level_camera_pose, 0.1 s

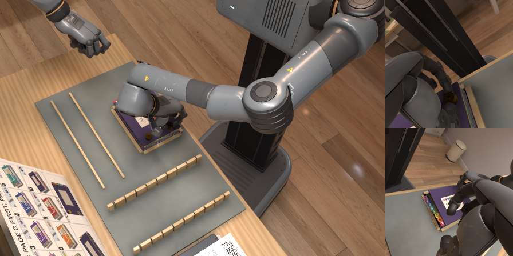R -231 917 863, 0 100 0, 93 0 -36, 18, tips 17 22 108, 26 70 109, 6 44 75, -13 40 66. L 2 1046 710, 2 100 2, -75 3 -67, 6, tips 18 -29 108, 25 -58 110, 6 -45 63, -14 -43 56. Camera 1091, 5 83 56, 100 -6 0
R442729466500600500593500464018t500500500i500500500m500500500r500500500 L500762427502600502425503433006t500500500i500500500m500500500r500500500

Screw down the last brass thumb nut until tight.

L501762427502600501416502445000t501496498i499508496
